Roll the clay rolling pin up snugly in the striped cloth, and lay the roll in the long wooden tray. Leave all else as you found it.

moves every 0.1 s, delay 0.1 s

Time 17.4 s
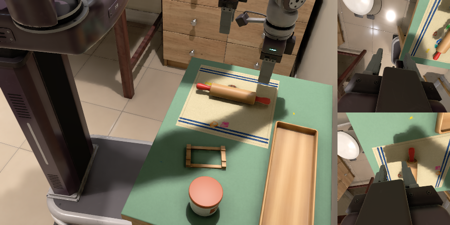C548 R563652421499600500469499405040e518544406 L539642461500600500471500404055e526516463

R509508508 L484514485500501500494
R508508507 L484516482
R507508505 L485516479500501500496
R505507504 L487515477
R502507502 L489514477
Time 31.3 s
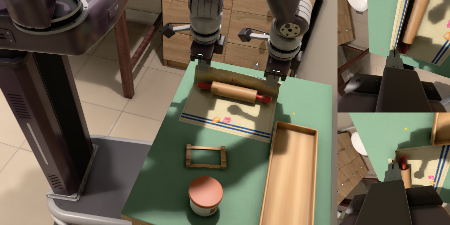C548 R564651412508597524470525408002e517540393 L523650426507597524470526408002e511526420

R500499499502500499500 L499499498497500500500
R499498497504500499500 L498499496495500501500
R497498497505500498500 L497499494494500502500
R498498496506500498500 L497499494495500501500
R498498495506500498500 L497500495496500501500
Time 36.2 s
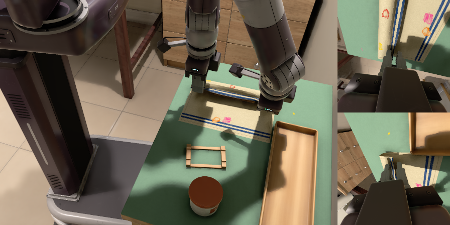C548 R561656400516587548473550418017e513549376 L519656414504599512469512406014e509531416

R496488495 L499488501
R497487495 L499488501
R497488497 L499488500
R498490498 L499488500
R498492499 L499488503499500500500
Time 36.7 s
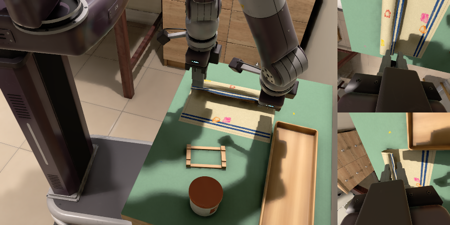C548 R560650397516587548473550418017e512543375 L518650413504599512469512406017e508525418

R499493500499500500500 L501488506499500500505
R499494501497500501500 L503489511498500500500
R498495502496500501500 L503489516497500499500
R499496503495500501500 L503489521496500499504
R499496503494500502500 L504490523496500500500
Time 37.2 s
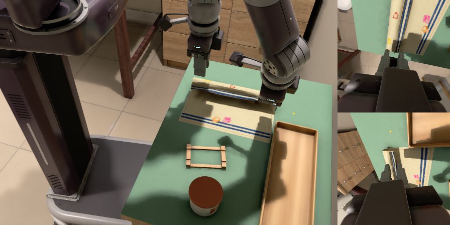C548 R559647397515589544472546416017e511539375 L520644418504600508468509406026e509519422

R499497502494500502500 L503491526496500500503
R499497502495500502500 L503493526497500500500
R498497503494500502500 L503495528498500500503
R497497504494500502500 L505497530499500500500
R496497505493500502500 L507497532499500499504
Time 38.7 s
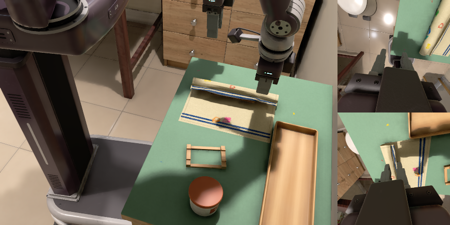C548 R556645402507598520469521407017e514531388 L530639452505600498468499405039e516514457

hold
hold
L499499499
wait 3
R497500502499499501500
R494501505498499501503
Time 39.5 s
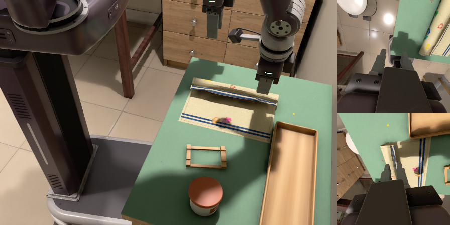C548 R557645402507598520469521407017e514531388 L530639452505600498468500405039e516513457

R491502510496500501500
R488502514495500501495
R486503516494499501500
R484504516494499502500
R485504516494499502500
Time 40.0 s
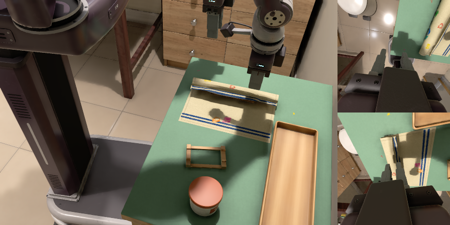C548 R552647407504599513470513406015e513530394 L530639452505600498468500405039e516513457

R486504516495499502500
R488505514495500502500
R491505511496500501503
R494506508497500501500
R495507505498500501494
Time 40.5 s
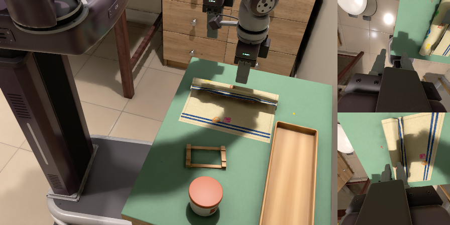C548 R546650415501600503471503404018e512531403 L530639452505600498468500405039e516513457

R496507505
R497507504499500500500
R497506504
R498505504499500500500
R498504502
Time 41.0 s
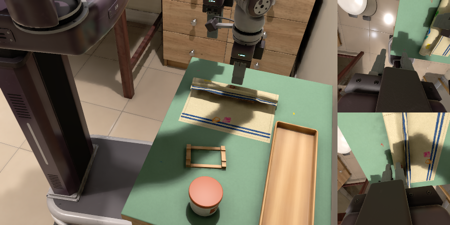C548 R544654418500600500471500404012e512535407 L530639452505600498468500405039e516513457

R498503501
hold
hold
hold
R499500500
R499502500
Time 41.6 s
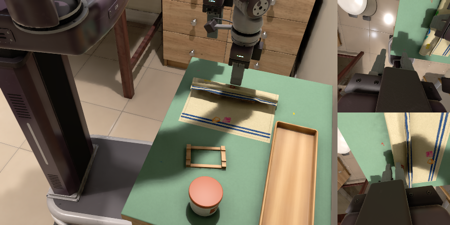C548 R544655419500600500470500404012e513536407 L530639452505600498468500405039e516513457

R499503499
R500503499
R499502500
R499502500
hold
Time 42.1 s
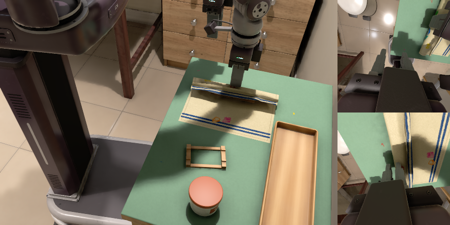C548 R544657419500600500470500404012e513538408 L530639452505600498468500405039e516513457

hold
hold
R498501498
R498501496
R497502495
R497502495
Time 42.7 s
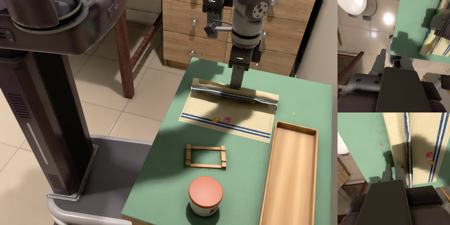C548 R544657418500600499470499404012e513538407 L530639452505600498468500405039e516514457

R497502494
R497502493
R497502494
R497501494
R497501494
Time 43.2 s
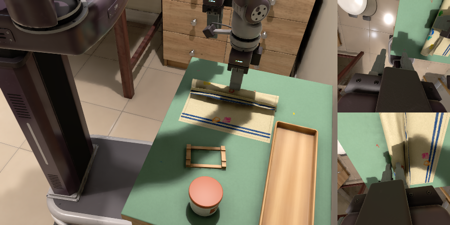C548 R543656415500600499470499404012e513537406 L530639452505600498468500405039e516514457

R497501494
R497501494
R497501494
R497501493
R497502493
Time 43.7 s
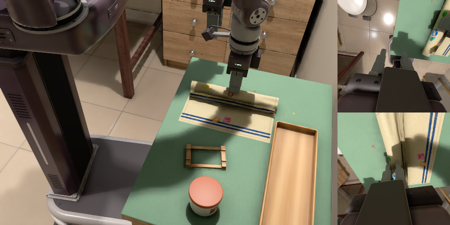C548 R542656412500600500471500404012e513536404 L530639452505600498468500405039e516513457

R497501494
R497501494
R497501494
R497501494
R497501494
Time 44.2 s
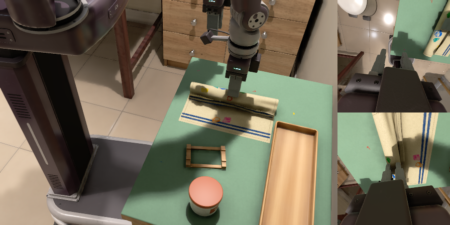C548 R541657409500600500471500404012e513536402 L530639452505600498468500405039e516513457

R497501494
R497502494
hold
R498502498
hold
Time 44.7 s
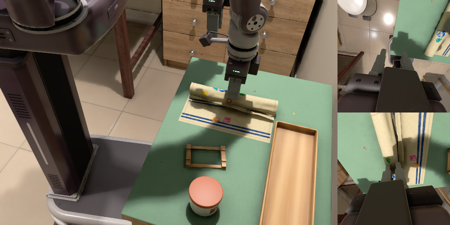C548 R540656407500600500471500404012e513535400 L530639452505600498468500405039e516513457

hold
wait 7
R498502499
R498502498
R497502496
R497502495
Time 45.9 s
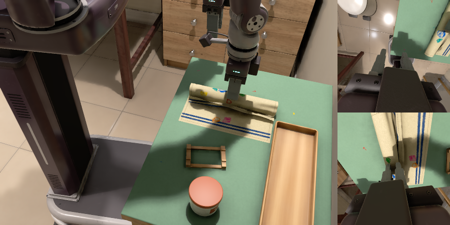C548 R540656406500600500471500404012e513535400 L530639452505600498468500405039e516513457

R497502495
R497502495
R497501495
R497502495
R497502495
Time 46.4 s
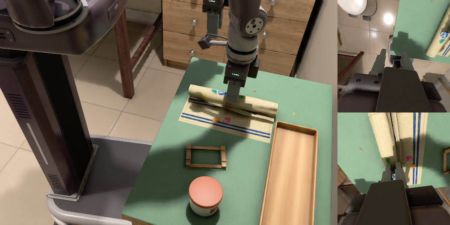C548 R539656404500600500471500404012e513535398 L530639452505600498468500405039e516514457

R497501495
R497502495
R497502495
R497502495
R497501495
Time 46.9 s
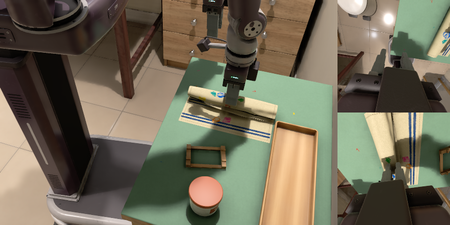C548 R539656402500600500471500404012e513534397 L530639452505600498468500405039e516513457

R497502495
R497502496
R497502496
R498501496
R498501497
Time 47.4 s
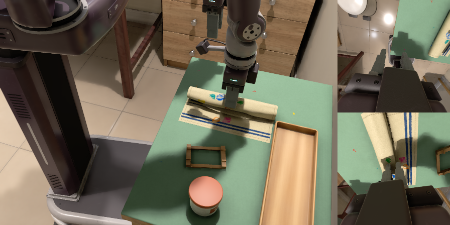C548 R538657399500600500470500404012e513534395 L530639452505600498468500405039e516513457

R498501497
R498502498
R498501498
R498501499
hold
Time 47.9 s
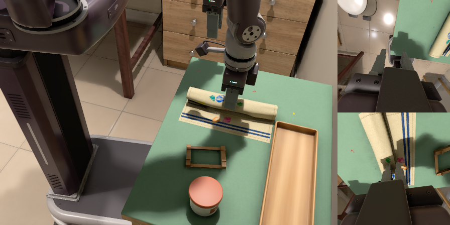C548 R538657398500600500470500404012e513534394 L530639452505600498468500405039e516513457

hold
R499499500
R498497500
R499495500
R499493500
R500494502
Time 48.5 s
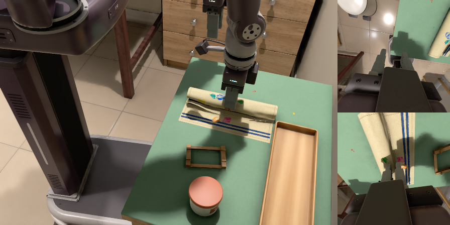C548 R537656398500600500470500404012e513533394 L530639452505600498468500405039e516513457

R501496505
R502498509
R502498512
R503498512
R503499511
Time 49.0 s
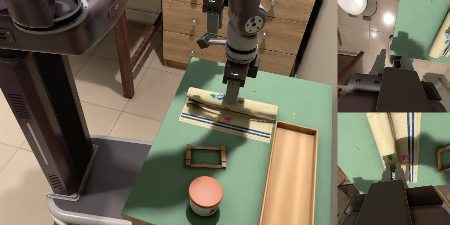C548 R539654402500600499470499404012e513532397 L530639452505600498468500405039e516513457

R502500510
R502501508
R502502507
R502503507
R501503505
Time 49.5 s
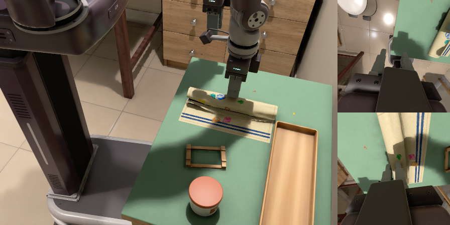C548 R540655407500600499470499404012e513533400 L530639452505600498468500405039e516513457

R501502504
R500501502
hold
hold
hold
R499500500500500500506
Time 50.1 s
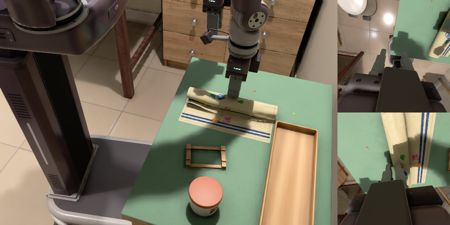C548 R541656409500600500470500404012e513535401 L530639452505600498468500405039e516513457

R499501500
R499501500
R499502500
R499503500
hold
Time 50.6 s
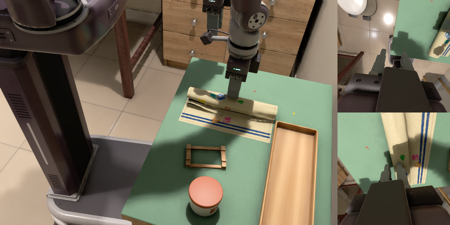C548 R541657409500600499470499404018e513535401 L530639452505600498468500405039e516513457

hold
R499502499
hold
hold
R499502499
R499502498
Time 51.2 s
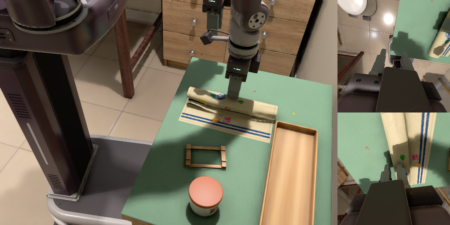C548 R541657409500600499470499404018e513536401 L530639452505600498468500405039e516514457

R498502497
R498501496
R498501495
R497502494
R497502493
